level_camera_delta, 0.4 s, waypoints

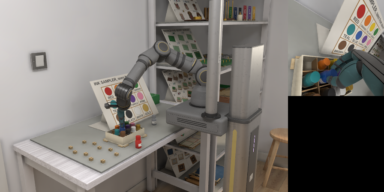R -120 468 1273, 0 100 0, -10 0 99, 17, tips 13 23 104, 18 52 105, 4 53 105. Base. Camera 559, -1 25 97, 100 2 0

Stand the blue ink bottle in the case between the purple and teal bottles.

R501520501500500500485t501509498i499495498m500496499 B500500500
